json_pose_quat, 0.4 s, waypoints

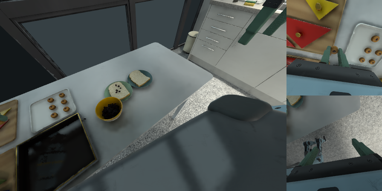R 323 -447 332, 0 0 -100, 0 -100 0, 110. L 603 427 75, 0 0 -100, 17 -98 1, 24. Base. Camera 210 -33 447, 52 -26 -81, -45 -89 0
{"right": {"position": [0.323, -0.447, 0.332], "rotation": [0.001, -1.000, 0.000, 0.000], "gripper": 0.110}, "left": {"position": [0.603, 0.427, 0.075], "rotation": [0.002, 0.996, 0.087, 0.002], "gripper": 0.024}, "base": [0.000, 0.000, 0.000]}

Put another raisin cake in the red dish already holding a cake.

{"right": {"rotation": [0.000, -1.000, 0.000, 0.000]}, "left": {"position": [0.537, 0.507, 0.075], "rotation": [0.003, 0.996, 0.086, -0.001], "gripper": 0.022}}
